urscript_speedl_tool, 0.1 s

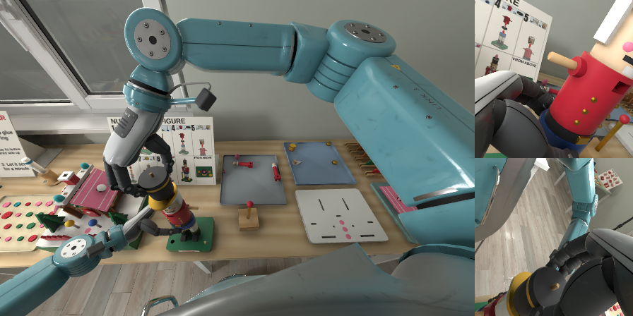R -164 257 177, 1 100 0, -66 1 -75, 45, tips 15 17 124, 25 76 125, 5 76 125. L -171 471 179, 94 35 -1, -1 0 -100, 46, tips 15 -16 124, 24 -77 126, 6 -77 126. Base. Head -16 48. Camera 624, 0 74 67, 100 0 0

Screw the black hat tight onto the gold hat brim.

speedl(in_tool([-0.004, 0.001, 0.003, -0.01, 0.00, 1.88]), a=5) # right
rq_move(185) # right
set_thumb([0.000, 0.000, 0.000]) # right
set_index([0.000, 0.000, 0.000]) # right
set_middle([0.000, 0.000, 0.000]) # right
speedl(in_tool([0.000, 0.000, 0.000, 0.00, 0.00, 0.00]), a=5) # left
rq_move(181) # left
set_thumb([0.000, 0.000, 0.000]) # left
set_index([0.000, 0.000, 0.000]) # left
set_middle([0.000, 0.000, 0.000]) # left
set_base([0.000, 0.000, 0.00])
set_head([0.00, 0.00])
